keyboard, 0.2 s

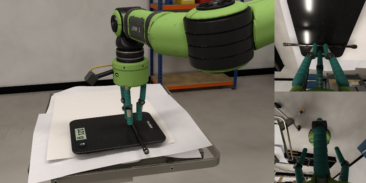R 332 155 1251, 0 100 0, 58 0 81, 102. L -20 306 678, 0 100 3, -69 -2 72, 21. Camera 1150, -1 33 94, 100 2 0

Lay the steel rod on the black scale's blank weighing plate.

L> f8 w1
